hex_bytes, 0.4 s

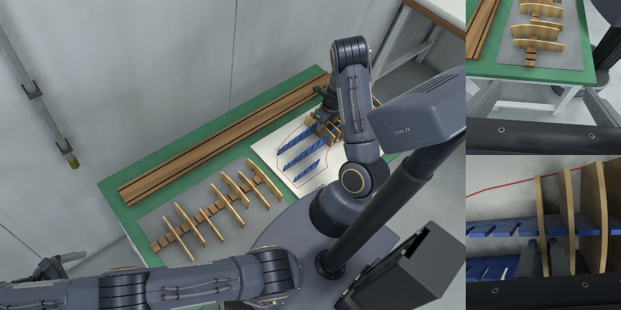R 424 1131 912, 0 100 0, 79 0 61, 16. L -322 980 270, 61 64 46, 61 0 -79, 110. Base. Camera 1191, 5 83 56, 100 -5 0

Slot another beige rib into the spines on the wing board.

8056F161A8057F1800DA5800800800800800800000800800800
